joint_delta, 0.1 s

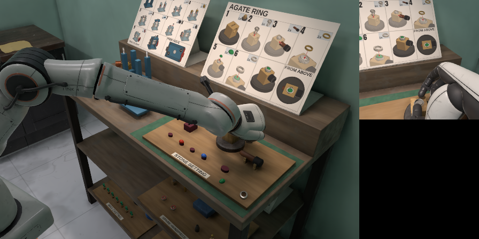R joints 55 35 75 43 57 -49, 642 -481 77, 43 45 -78, 76 -65 4, 9, tips 26 45 154, 25 87 156, 9 64 89, -14 60 80, -31 59 72. Torso joints 355. Camera -127 -763 641, 70 44 -55, 53 -85 0

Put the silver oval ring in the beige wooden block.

R500500500500500500511t499491502i499507500m500499507r500500504l501498504
